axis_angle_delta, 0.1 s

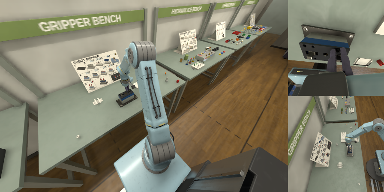R 569 -127 97, 0 0 -100, 36 -93 0, 11. Base. Camera 2 135 664, 54 -42 -73, -62 -78 0

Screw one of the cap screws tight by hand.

position: -0.1 -0.1 0.0; rotation: 0.02 -0.01 1.00 25.4
